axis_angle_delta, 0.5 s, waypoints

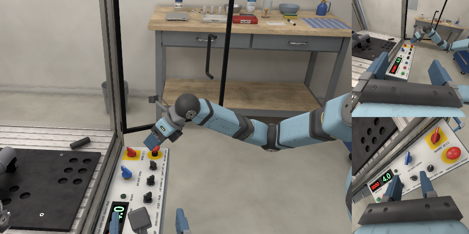R 607 -428 885, 60 -4 -80, -39 -89 -24, 43. L 563 58 1056, 18 -98 -7, -98 -18 -5, 94. Camera 510 427 1473, 3 -87 -50, -100 -4 2

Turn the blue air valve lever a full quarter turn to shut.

right position: 8.0 1.2 -5.5; rotation: -0.20 0.64 -0.74 20.6; gripper: 3.4
left position: 0.0 0.0 0.0
